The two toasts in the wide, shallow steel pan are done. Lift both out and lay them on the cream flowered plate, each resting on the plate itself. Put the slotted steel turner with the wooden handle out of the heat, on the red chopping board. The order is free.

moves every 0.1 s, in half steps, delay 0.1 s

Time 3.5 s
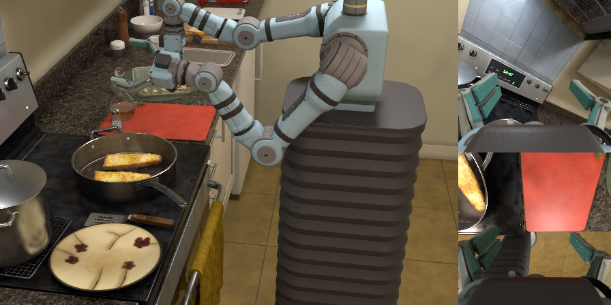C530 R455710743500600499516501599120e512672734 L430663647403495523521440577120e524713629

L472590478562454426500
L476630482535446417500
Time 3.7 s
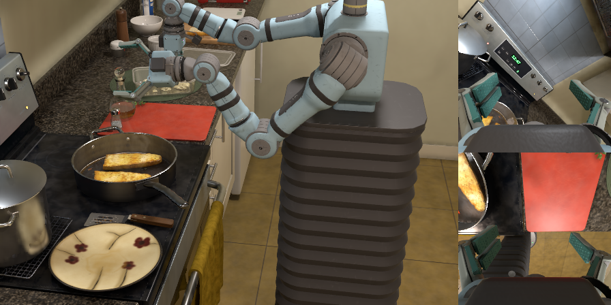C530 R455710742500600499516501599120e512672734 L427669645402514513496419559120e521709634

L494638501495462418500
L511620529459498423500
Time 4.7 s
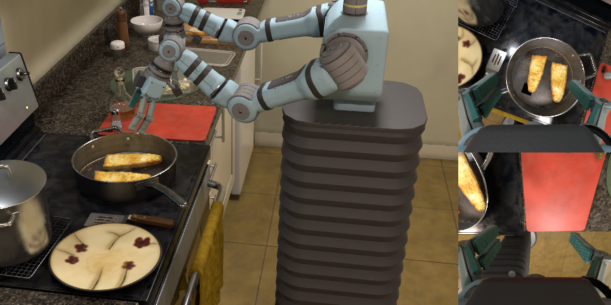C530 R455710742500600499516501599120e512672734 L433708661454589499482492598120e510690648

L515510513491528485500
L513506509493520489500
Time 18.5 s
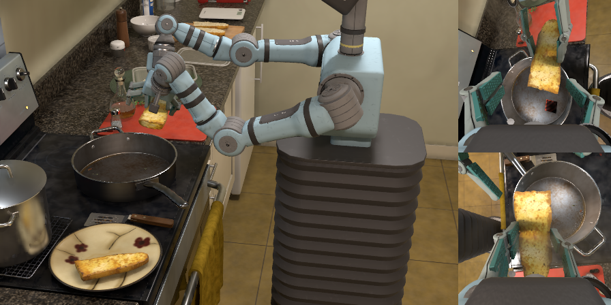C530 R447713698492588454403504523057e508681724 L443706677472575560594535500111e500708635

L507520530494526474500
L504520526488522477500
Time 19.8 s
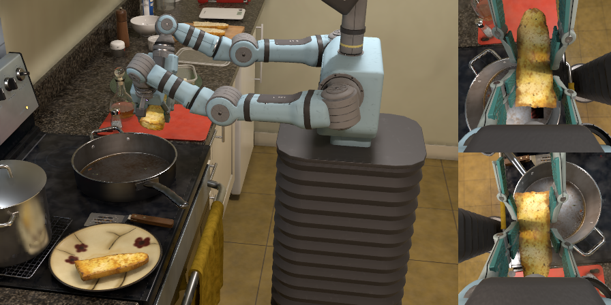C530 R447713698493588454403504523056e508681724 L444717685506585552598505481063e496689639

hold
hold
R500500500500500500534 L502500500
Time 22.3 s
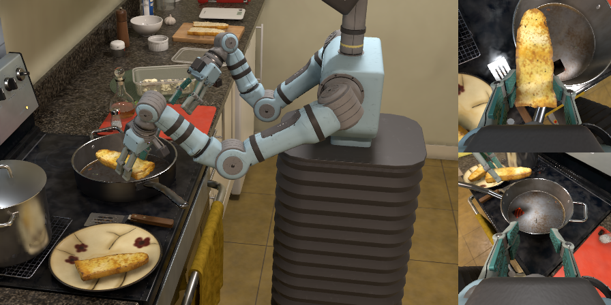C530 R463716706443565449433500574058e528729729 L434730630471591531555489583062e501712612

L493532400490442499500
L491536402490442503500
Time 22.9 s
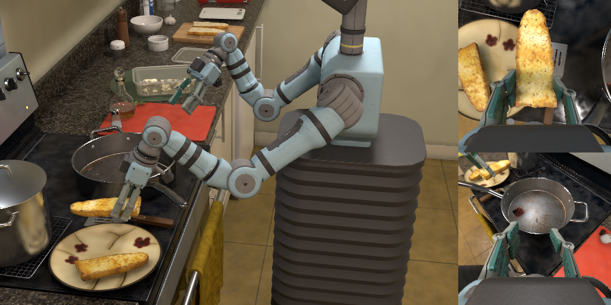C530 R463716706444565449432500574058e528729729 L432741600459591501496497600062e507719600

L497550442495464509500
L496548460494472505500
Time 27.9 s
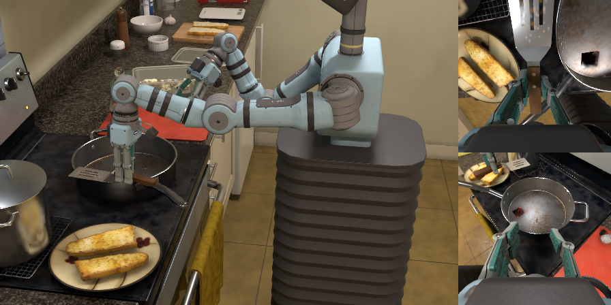C530 R463716705444565449432500574058e528729729 L432727623497600491528509596022e493687623

L518472607505446506500
L518476607507444505500
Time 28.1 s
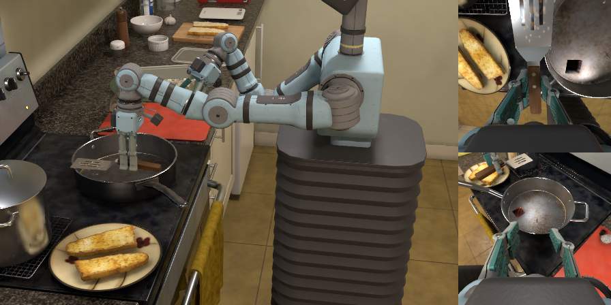C530 R463716705444565449432500574058e528729729 L434724633497600491510509599022e493685629

L520482607509444505500
L524488604511444507500
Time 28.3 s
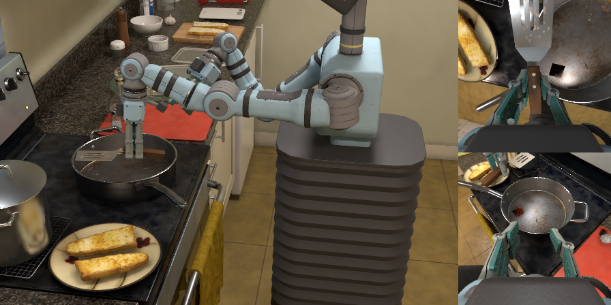C530 R463716706444565449432500574058e528729729 L436722645496600492489508599022e494683635

L526496604513442509500
L527506602513444509500
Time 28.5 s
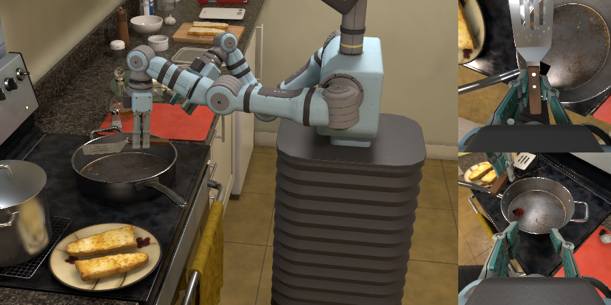C530 R463716706444565449432500574058e528729729 L438720656494600494468504595022e496682641

L525512602513448509500
L523516596513452507500
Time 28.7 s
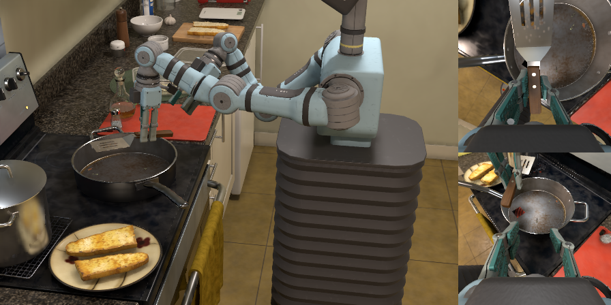C530 R463716706444565449432500574058e528729729 L441721666491600497450498586022e498684647

L522518584511458505500
L516518563511468505500
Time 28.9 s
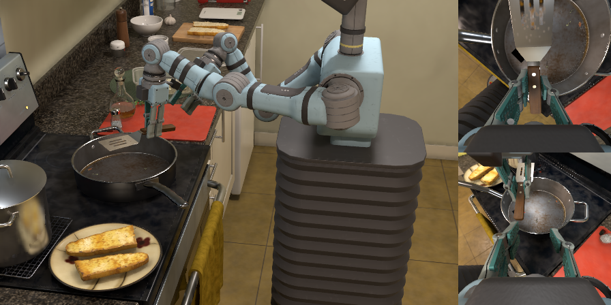C530 R463716706444565449432500574058e528729729 L443723677489599499436494576022e500684652

L509512535506480503500
L503504512
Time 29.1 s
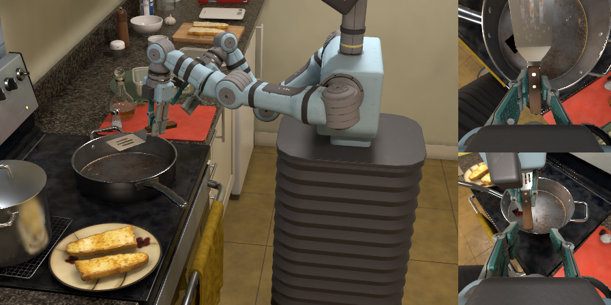C530 R463716706444565449432500574058e528729729 L445725683488599500428491569022e502684655

L500500502502500500500
hold
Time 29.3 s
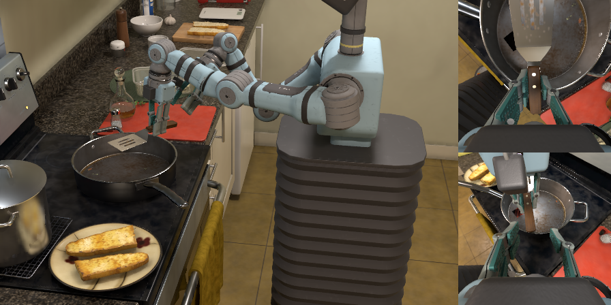C530 R463716706444565449432500574058e528729729 L445725683488599501427491568021e503684656

R500500496500498500500
R494504482500490498500
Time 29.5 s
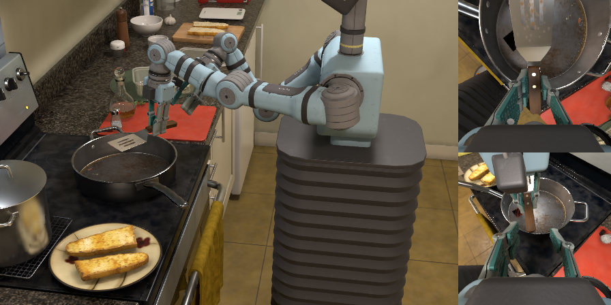C530 R463716706444565449432500574058e528729729 L445725683488599501427490568021e503684656

R487512467497482494500
R476528460499484488500
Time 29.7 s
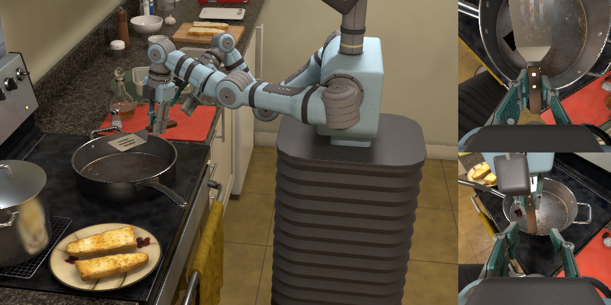C530 R462717703448566446429501570058e527729728 L445725683488599501427490568021e503684656

R471540465503490486500
R476542474503496488500 L500500498
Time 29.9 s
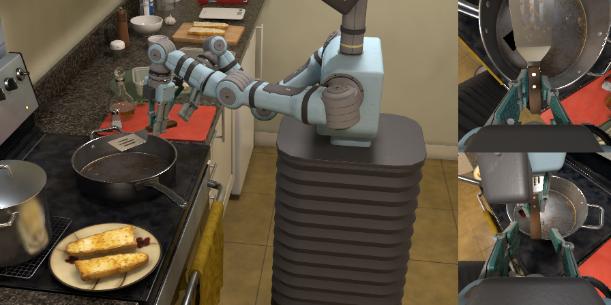C530 R459721699454568443425505566058e525727725 L445725683488599501427490568021e503684656

R487534485503498492500
R493520493
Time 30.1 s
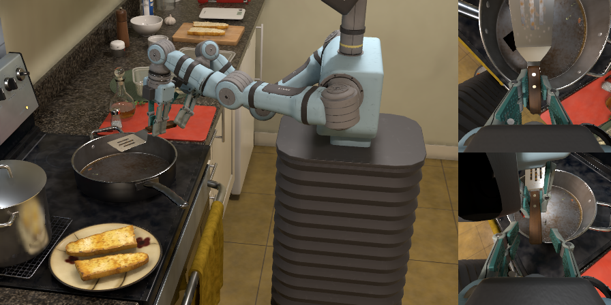C530 R456725696459571443424508565058e524725723 L444725683488599501427490568021e503684656

hold
hold
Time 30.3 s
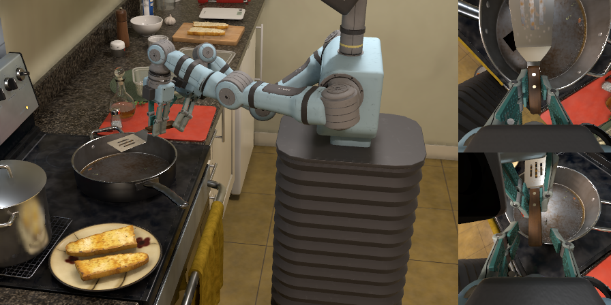C530 R456727696459571443424508565059e524725722 L444725683488599501427490568021e503684656

R502500500500500500460
R502500500500500500460
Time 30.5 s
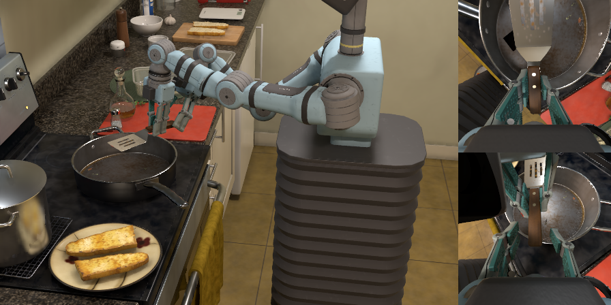C530 R456727696459571443424508565058e524725722 L445725683488599501427490568021e503684656

R500500500500500500460
R500500500500500500460
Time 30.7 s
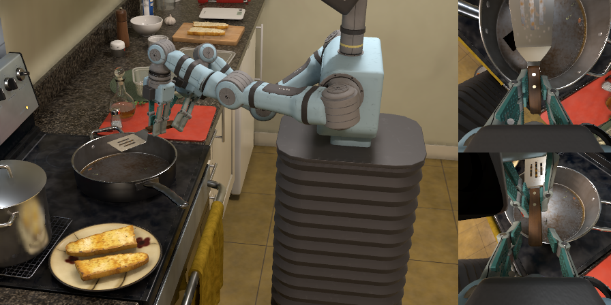C530 R456727696459571443424508565041e524725722 L445725683488599501427490568021e503684656

R500498500500500500468
hold
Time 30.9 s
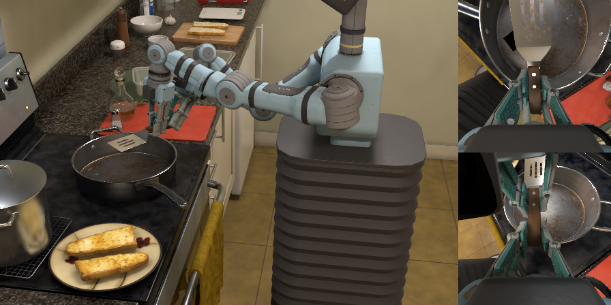C530 R456727696459571443424508565025e524725722 L445725683488599501428491568022e503684656

hold
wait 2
L500500500500498500521
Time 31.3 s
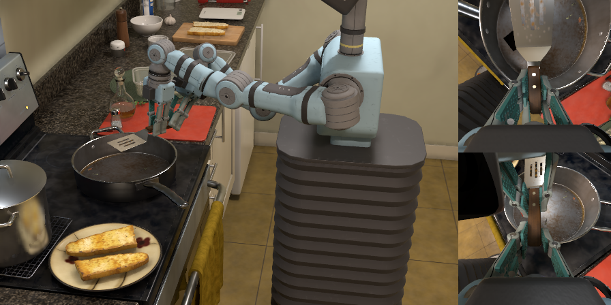C530 R456727696459572443424508564025e524725722 L445725683488599501428491568021e503684656

hold
hold
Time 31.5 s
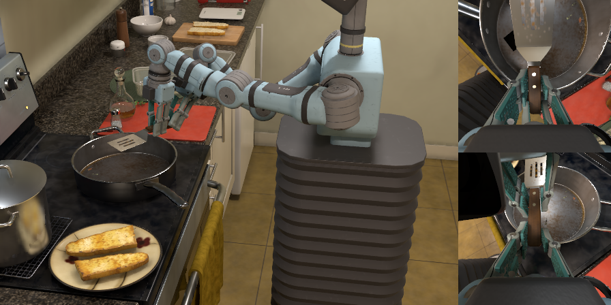C530 R456727696459572443424508565025e524725722 L445725683488599501427491568031e503684656

hold
L500496500
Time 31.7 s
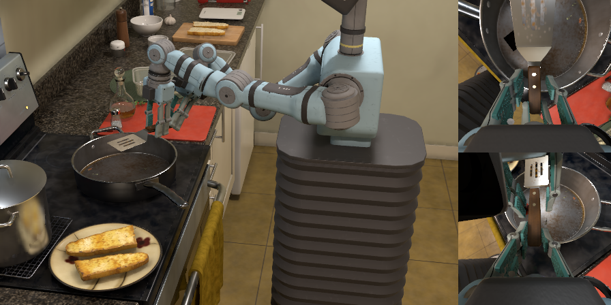C530 R456727696459572443424508565025e524725722 L445725683488599501427491568043e502684656

L502476500
R502500504 L502456498500500502500
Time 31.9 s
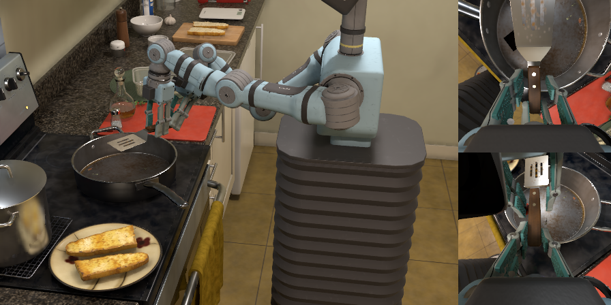C530 R456727696459572443424508565025e524725722 L445725683488599501427491568043e502683656

R504502518498504500500 L495448484503502506500
R507506537496508498500 L483452467505504508500
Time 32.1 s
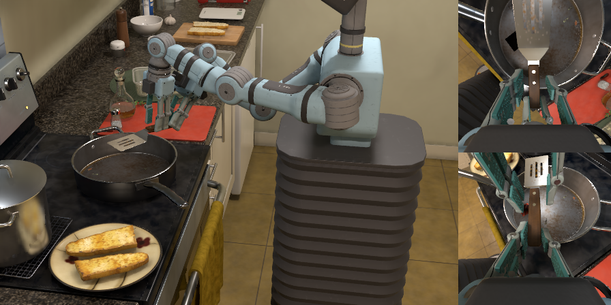C530 R456727697459571443424508565025e524725722 L444719683487599501427490568043e502681656

R514514561496510498500 L463466445507508511500
R519520579496512496500 L445478427506510518500
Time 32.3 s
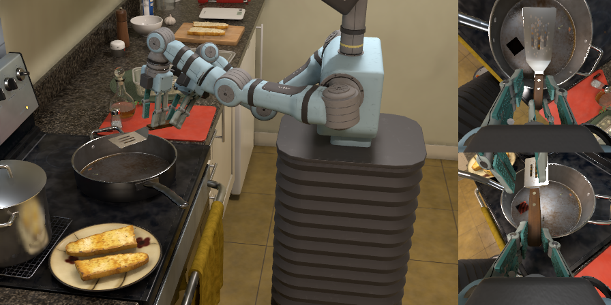C530 R457728702457571444427510567025e525727725 L442714678483599504429485569043e501682654

R520522589495514494500 L442490417502508522500
R521524595495516494500 L448496414500508524500
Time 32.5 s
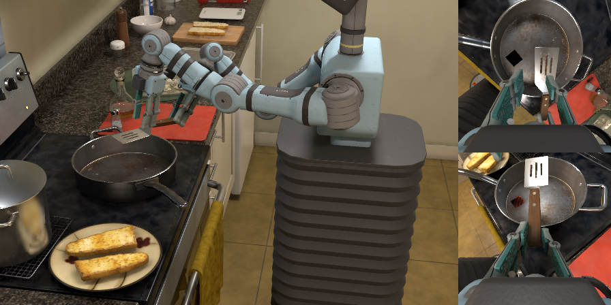C530 R459730711455570444430512571024e528729733 L436712670477597507433479571043e499684649

R523526600495516494500 L454500414498508526500
R525526600495516494500 L460502417494508527500
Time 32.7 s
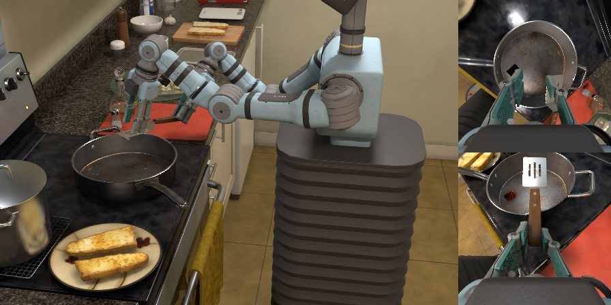C530 R461732721454570446435514575024e532731742 L431712661468594508438473573043e498689644

R523528600497518494500 L463504427492506525500
R523532600499518494500 L466506441492504521500
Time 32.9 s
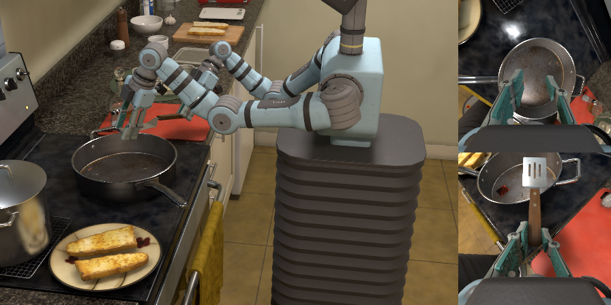C530 R464735732452570447440517578024e537731751 L427712652459591508443468576043e497695639

R523532596499518494500 L479504466
R523532598501518492500 L493502487496500504500
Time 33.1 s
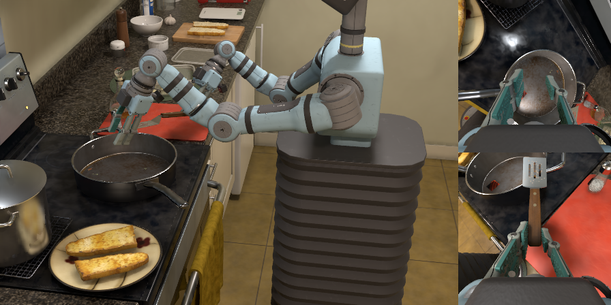C530 R466739742450571450445519581024e543731760 L424713647454589506446467577043e497698636

R521532598503520492500
R523532594503520494500
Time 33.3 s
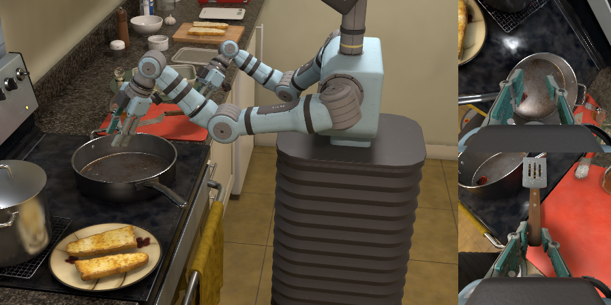C530 R468742753449573453451520585024e548729766 L423713646453588505446467577043e497699635

R524534586505518493500
R523534578505516493500
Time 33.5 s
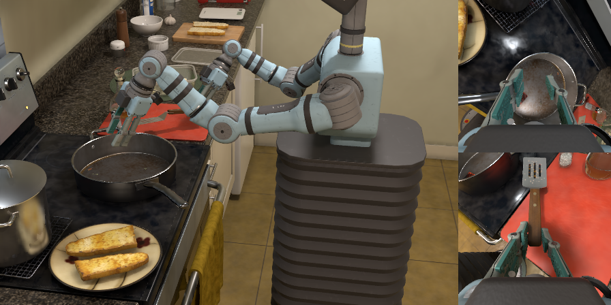C530 R470745763448574458458521588024e552727771 L423713646453588505446467577043e497699635

R518532563506514495500
R512530547506510495500
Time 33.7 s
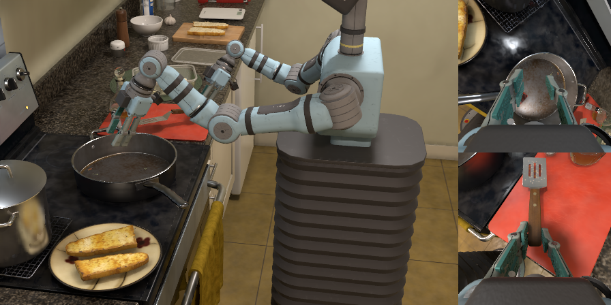C530 R473749771447576461463520591024e556726775 L423713646453588505446467577043e497699635

R509526533506508497500 L500500500
R506522524504506500514
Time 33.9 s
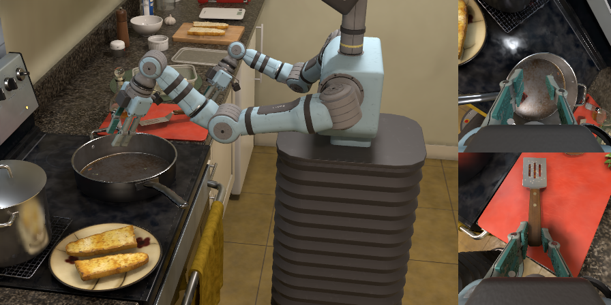C530 R474752775447577464466519592024e558725776 L423713646453588505446467577043e497699635

R503512512502504500513
hold
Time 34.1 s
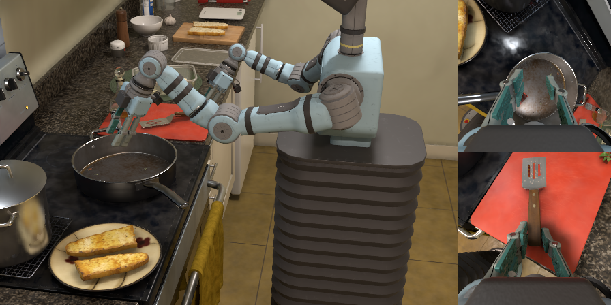C530 R474754777447577466468519593032e559725777 L423713646453588505446467577043e497699635

hold
hold
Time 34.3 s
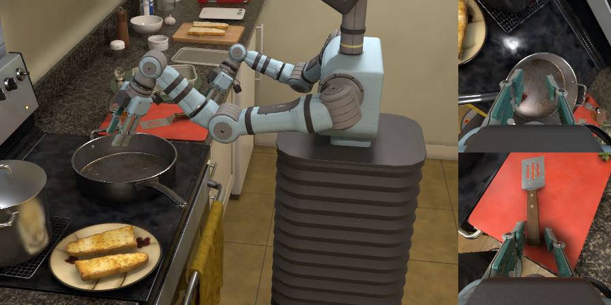C530 R474754778446578467468518593037e560725777 L423713646453588505446467577043e497699635

hold
R498478498
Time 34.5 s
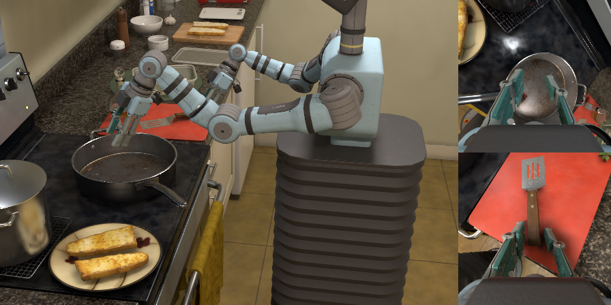C530 R474754777446578467468518593037e559726777 L423713646453588505446467577043e497699635

R498454498500502502500
R502432498498504504500
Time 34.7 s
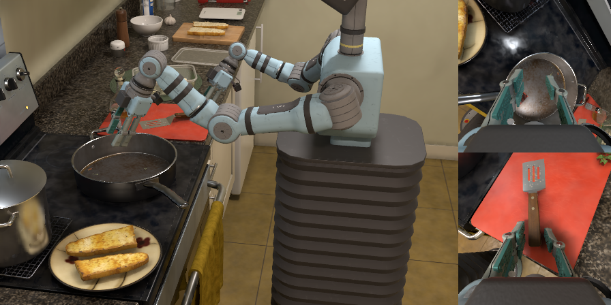C530 R474751777446578467469518593037e559725777 L423713646453588505446467577043e497699635

R510424497499502506500
R522422496
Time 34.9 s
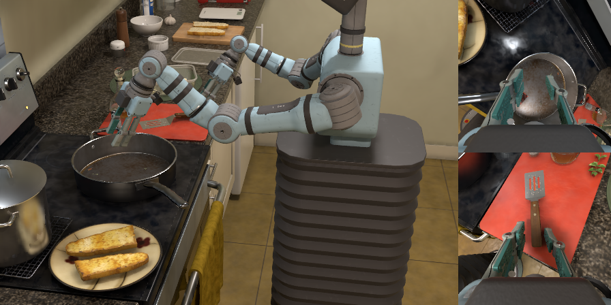C530 R474744777444577468470518594037e560723779 L423713646453588505446467577043e497699635

R533426493498498500500
R539438490500496496500
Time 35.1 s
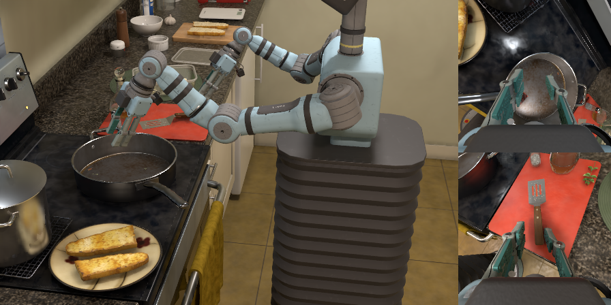C530 R477736777443576468470517594037e562719782 L423713646453588505446467577043e497699635

R537452491499494494500
R524474494
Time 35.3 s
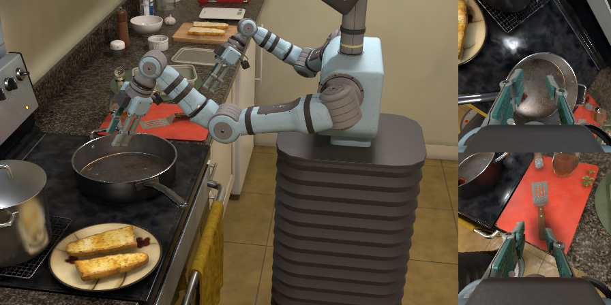C530 R481729776445577468469517594037e564715786 L423713646453588505446467577043e497699635

R510492499498498496500
R502500500
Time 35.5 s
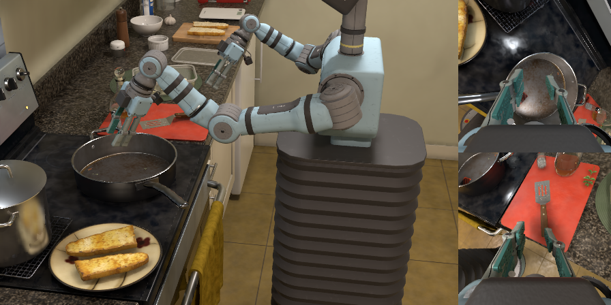C530 R483727775446578467469518593037e566713788 L423713646453588505446467577043e497699635

hold
hold
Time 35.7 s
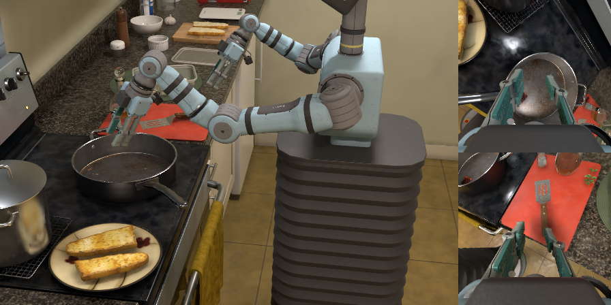C530 R483727775447578467469518593037e565713788 L423713646453588505446467577043e497699635

hold
hold
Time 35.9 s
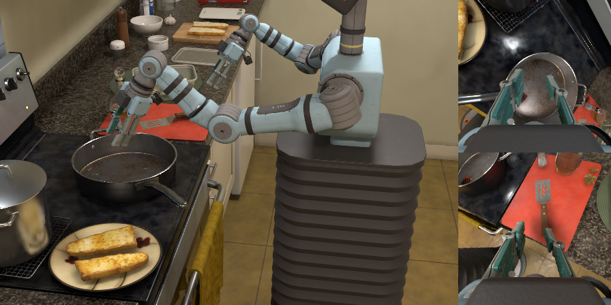C530 R483727775447578467468519593037e565713788 L423713646453588505446467577043e497699635

hold
hold
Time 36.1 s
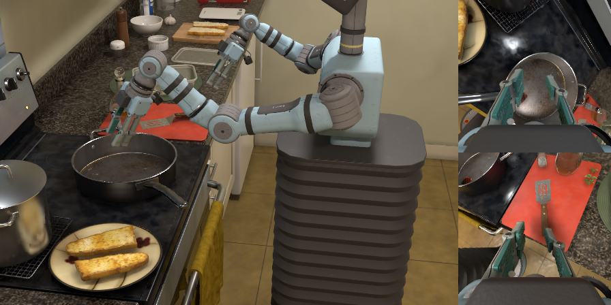C530 R483727775447578466468519593037e565713788 L423713646453588505446467577043e497699635

hold
hold
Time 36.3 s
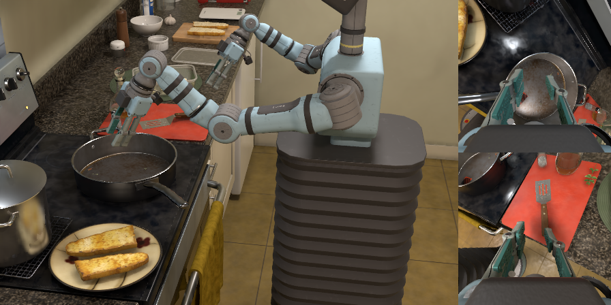C530 R483727775447578466468519593037e565713788 L423713646453588505446467577043e497699635

hold
hold
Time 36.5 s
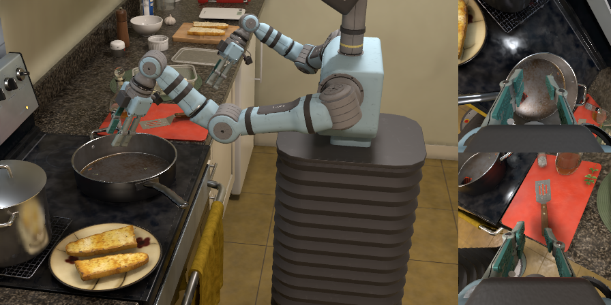C530 R483727775447578466468519593037e565713788 L423713646453588505446467577043e497699635

done
